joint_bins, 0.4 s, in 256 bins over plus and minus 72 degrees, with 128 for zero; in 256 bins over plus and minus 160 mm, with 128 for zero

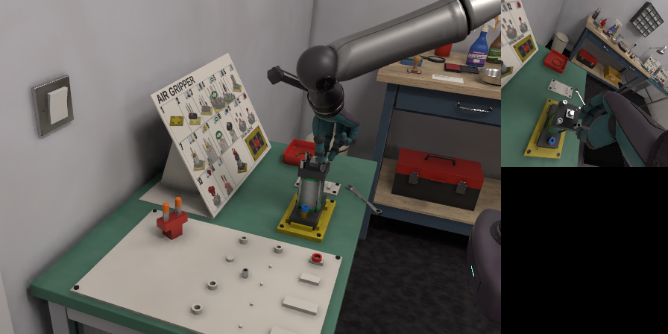R joints 10 21 28 95 -39 89 133, 471 -18 168, 0 1 -100, -27 -96 -1, 14, tips 15 32 124, 24 61 125, 6 61 125, -10 40 66, -22 39 59. Torso joints 634. Base. Camera 344 881 588, 27 -85 -46, -94 -33 6

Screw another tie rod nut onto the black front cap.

143 103 129 155 125 69 59 36 128 128 128 128 128 128 129 128 128 128 128 128 128 128 128 128 128 128 128
